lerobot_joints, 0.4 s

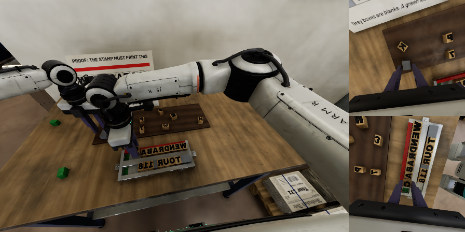R joints 96 -7 -97 83 -83 84 -6, 382 111 62, 0 -1 -100, -100 -8 0, 29. L joints 99 48 -103 92 96 -83 38, 503 271 56, 0 0 -100, -8 -100 0, 37. Torso joints 356. Base. Camera 150 -10 466, 69 -9 -72, -12 -99 0
{"right_j1.pos": 96.5, "right_j2.pos": -6.7, "right_j3.pos": -96.7, "right_j4.pos": 82.6, "right_j5.pos": -82.8, "right_j6.pos": 83.9, "right_j7.pos": -5.9, "right_grip.pos": 23, "left_j1.pos": 98.6, "left_j2.pos": 47.9, "left_j3.pos": -103.2, "left_j4.pos": 91.6, "left_j5.pos": 95.7, "left_j6.pos": -83.2, "left_j7.pos": 37.9, "left_grip.pos": 29, "t1.pos": 355.9, "forward.pos": 0.0, "left.pos": 0.0, "turn_left.pos": 0.0}

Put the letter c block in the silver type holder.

{"right_j1.pos": 96.4, "right_j2.pos": -6.6, "right_j3.pos": -96.6, "right_j4.pos": 83.0, "right_j5.pos": -83.0, "right_j6.pos": 83.4, "right_j7.pos": -4.6, "right_grip.pos": 18, "left_j1.pos": 98.4, "left_j2.pos": 48.2, "left_j3.pos": -103.1, "left_j4.pos": 91.5, "left_j5.pos": 95.4, "left_j6.pos": -82.8, "left_j7.pos": 38.4, "left_grip.pos": 29, "t1.pos": 355.8, "forward.pos": 0.0, "left.pos": 0.0, "turn_left.pos": 0.0}
